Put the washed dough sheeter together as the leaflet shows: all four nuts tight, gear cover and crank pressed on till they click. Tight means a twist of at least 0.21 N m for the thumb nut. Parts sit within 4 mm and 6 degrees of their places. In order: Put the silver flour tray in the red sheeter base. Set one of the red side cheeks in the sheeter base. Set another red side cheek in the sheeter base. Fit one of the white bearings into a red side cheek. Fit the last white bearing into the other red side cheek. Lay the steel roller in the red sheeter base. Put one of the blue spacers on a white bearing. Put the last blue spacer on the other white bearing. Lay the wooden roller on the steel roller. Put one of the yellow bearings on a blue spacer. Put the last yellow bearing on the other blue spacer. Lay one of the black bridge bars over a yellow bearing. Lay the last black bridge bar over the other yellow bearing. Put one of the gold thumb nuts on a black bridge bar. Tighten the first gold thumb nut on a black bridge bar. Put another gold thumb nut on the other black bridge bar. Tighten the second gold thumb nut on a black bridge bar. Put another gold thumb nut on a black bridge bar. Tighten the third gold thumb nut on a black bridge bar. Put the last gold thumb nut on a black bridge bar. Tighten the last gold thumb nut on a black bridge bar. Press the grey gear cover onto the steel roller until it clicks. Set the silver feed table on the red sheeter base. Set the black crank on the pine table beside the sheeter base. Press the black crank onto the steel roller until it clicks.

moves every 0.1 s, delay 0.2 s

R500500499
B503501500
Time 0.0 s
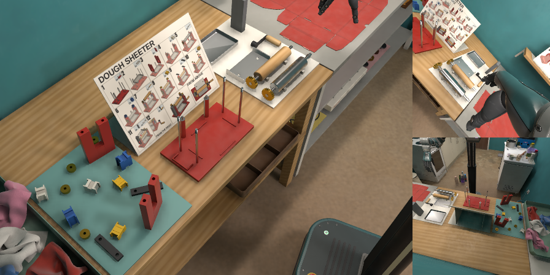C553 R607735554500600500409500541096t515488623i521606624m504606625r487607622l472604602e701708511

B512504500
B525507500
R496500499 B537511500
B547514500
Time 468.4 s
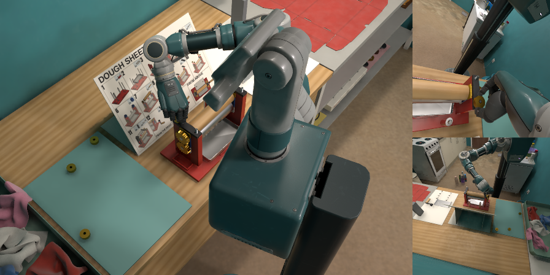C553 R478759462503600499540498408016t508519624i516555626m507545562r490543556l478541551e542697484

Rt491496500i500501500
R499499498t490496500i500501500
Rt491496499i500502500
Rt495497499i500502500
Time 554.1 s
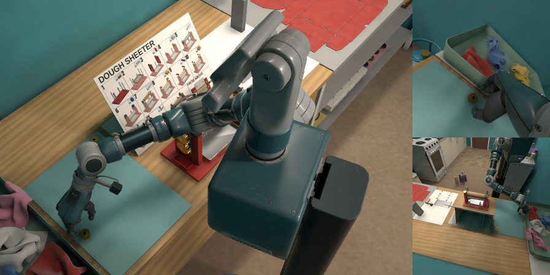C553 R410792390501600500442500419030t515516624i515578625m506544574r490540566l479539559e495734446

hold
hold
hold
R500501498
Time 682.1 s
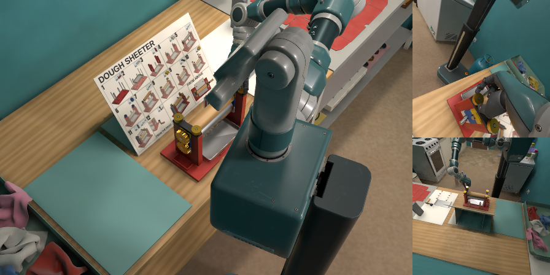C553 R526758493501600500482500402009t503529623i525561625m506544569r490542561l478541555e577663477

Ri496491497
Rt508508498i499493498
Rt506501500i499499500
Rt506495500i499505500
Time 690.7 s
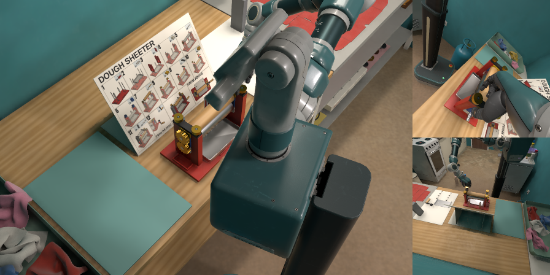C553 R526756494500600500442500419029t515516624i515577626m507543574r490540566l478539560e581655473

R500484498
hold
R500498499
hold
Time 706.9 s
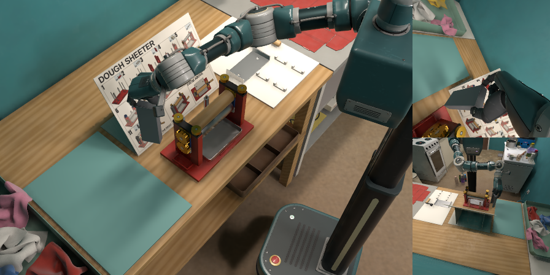C553 R456741455508597524404501527034t518515624i518582626m507545563r490543556l478542551e534702497

R520523483500518501500e499499478
R525523489500518501500e502508483
R528523495499516500500e504515492
R528520503500512499500
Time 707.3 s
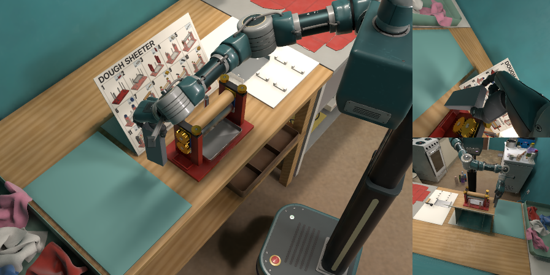C553 R460752444513597522413500549034t518515624i518582626m507545563r490543556l478542551e532699485

R525514509500508499500
R520509513
R513505511
hold
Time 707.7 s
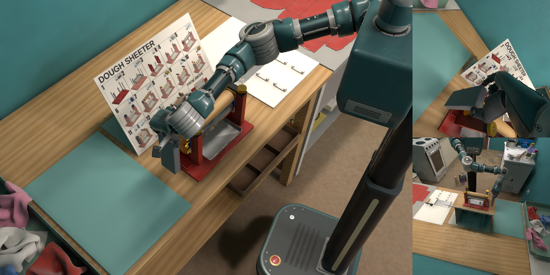C553 R471760444517597519423501564034t518515624i518582626m507545563r490543556l478542551e534705485

R502500501
R501499499
hold
hold
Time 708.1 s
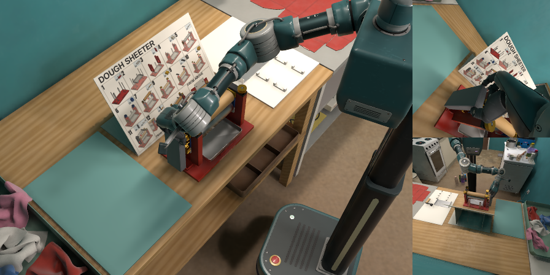C553 R474762448517597519424501565034t518515624i518582626m507545563r490543556l478542551e535707489

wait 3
R501500501
hold
hold
R502499500
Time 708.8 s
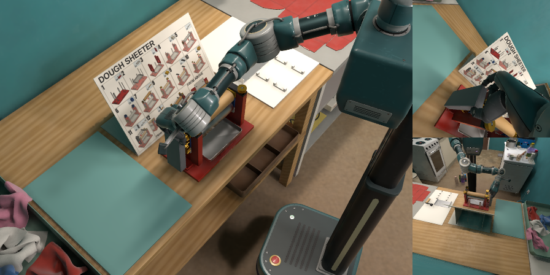C553 R474761447517597519424501565034t518515624i518582626m507545563r490543556l478542551e535707490

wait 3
R502500500
R503501501501500500500
R504502502
R505502502501499501500
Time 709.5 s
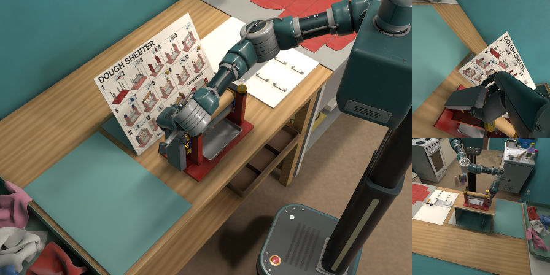C553 R474762448517597519424501565034t518515624i518582626m507545563r490543556l478542551e535707490

R505501502501499501500
R504501502501500500500
hold
R502500500
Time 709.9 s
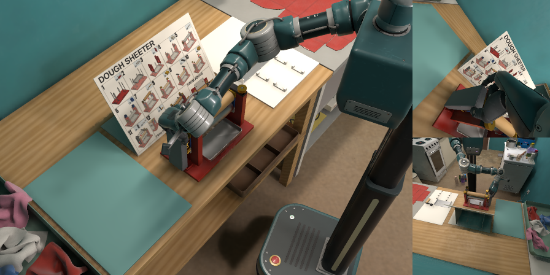C553 R475762449516597520423499564034t518515624i518582626m507545563r490543556l478542551e536708491

Rt502539488
hold
hold
hold
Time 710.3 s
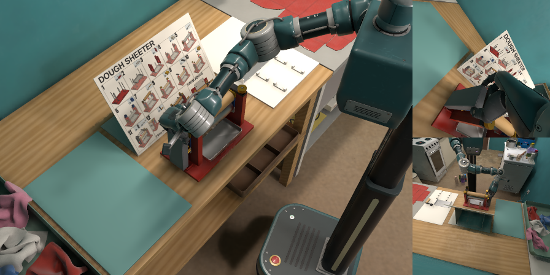C553 R476763449517596520423500564034t518515624i518582626m507545563r490543556l478542551e536708491

hold
R501499500
R502499501
R503499502501500500500
R505499504
R506500504501500499500
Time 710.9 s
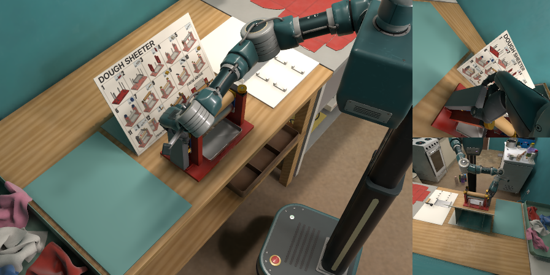C553 R476763449517596521423500564034t517515624i518582626m507545563r490543556l478542551e536708492

R506500504
R505500503
R504500503
hold
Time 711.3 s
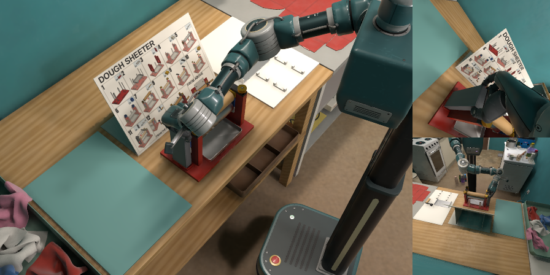C553 R478763451517596522423499564034t517515624i518582626m507545563r490543556l478542551e536709493

R502499501
hold
hold
hold
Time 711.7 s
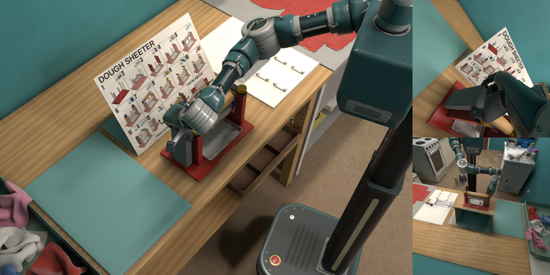C553 R479763452518596522423500564033t517515624i518582626m507545563r490543556l478542551e536709495

hold
hold
R501500500
Rt504539488
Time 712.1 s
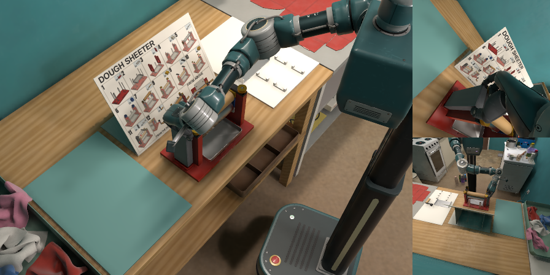C553 R479763452518596522423500564033t517515624i518582626m507545563r490543556l478542551e536709495

R501501500
R501501499500500501500
R502502499
R502502500
R501503500
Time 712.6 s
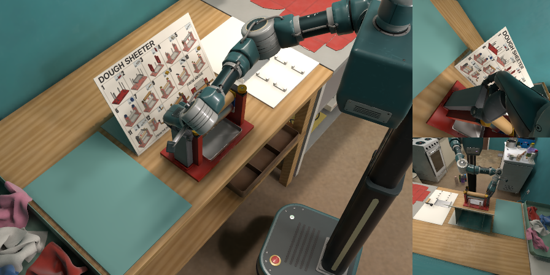C553 R479763452517596522423499564034t517515624i518582626m507545563r490543556l478542551e537709495

R501502500
R501502499
R501502500
R500502500
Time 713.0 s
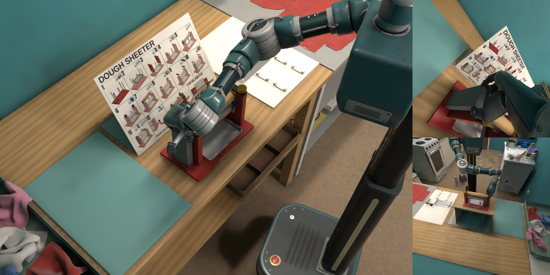C553 R479764452517596522423499564034t517515624i518582626m507545563r490543556l478542551e537710495

R500502500
R500503499
R501500500
R501499500
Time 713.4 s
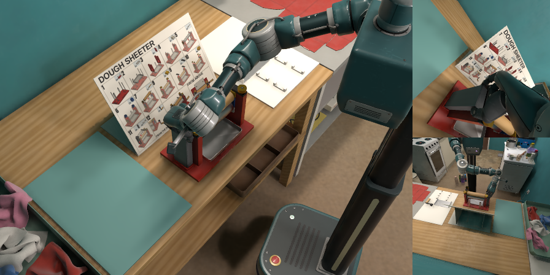C553 R479765452517596522423499564034t517515624i517582626m507545563r490543556l478542551e537710495

hold
hold
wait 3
R500500500
R500501500t505540488
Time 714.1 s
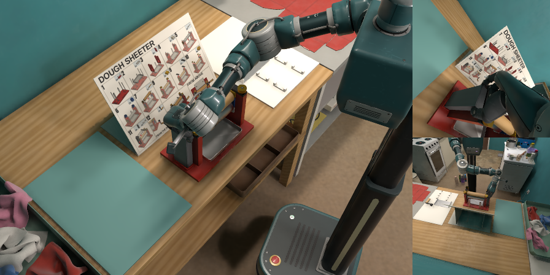C553 R479765452517596522423499564034t517515624i518582626m507545563r490543556l478542551e537710495

R501502499
hold
R501503500
R500504501
R501504500
R501505500
